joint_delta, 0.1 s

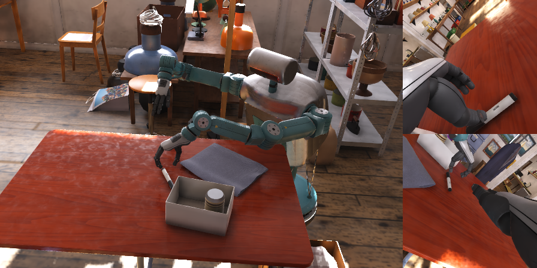R joints 121 65 -64 101 95 -73 3, 641 -290 882, 12 8 -99, 81 57 14, 28, tips 55 104 74, 27 143 97, 4 150 106. L joints 118 -4 -61 39 52 -66 20, 824 -19 819, 14 -4 -99, -93 35 -15, 45, tips 15 -17 124, 21 -77 125, 4 -77 125. Torso joints 11. Camera 1559 921 1684, -59 -61 -52, -74 67 5

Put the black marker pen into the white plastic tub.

R500500500500500500500499t500500500i499500500m500501498 L499501500501500500500500t500500500i500500500m500501500
